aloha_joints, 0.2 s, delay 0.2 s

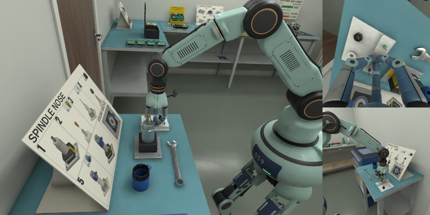R joints 28 33 89 6 51 -103, 472 -256 36, 0 1 -100, 32 95 1, 4, tips 0 -11 146, 8 4 146, -9 5 147. Torso joints 254. Camera 735 379 553, -34 -77 -54, -93 37 7
[0.487, 0.571, 1.548, 0.102, 0.888, -1.796, 0.03, 0.000, -0.011, 0.146, 0.008, 0.004, 0.146, -0.009, 0.005, 0.147, 0.254]

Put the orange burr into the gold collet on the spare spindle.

[0.492, 0.531, 1.530, 0.098, 0.946, -1.794, 0.00, 0.000, -0.009, 0.145, 0.004, 0.003, 0.144, -0.006, 0.003, 0.145, 0.254]
